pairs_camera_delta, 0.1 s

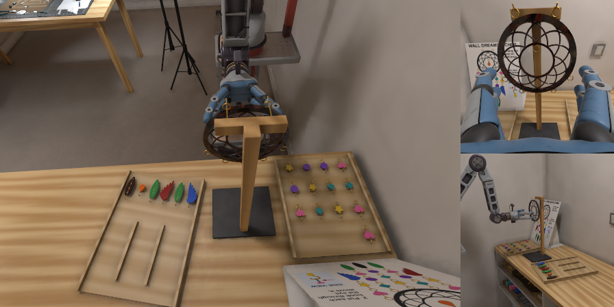R 28 -70 504, 6 83 -56, -100 6 -1, 126, tips 19 -74 147, 18 75 146, -18 74 146, -18 -75 146. Base. Camera 1551, -2 -56 -83

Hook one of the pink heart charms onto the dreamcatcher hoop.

position x=+7 y=+3 z=+3 rotation rx=+1.1 ry=-0.5 rz=-0.3 thumb thumb_x=+0 thumb_y=+2 thumb_z=+0 index index_x=+0 index_y=-3 index_z=+0 middle middle_x=+0 middle_y=-2 middle_z=+0 ring ring_x=+0 ring_y=+3 ring_z=+0 | base forward=+0 left=+0 turn_left=+0.0
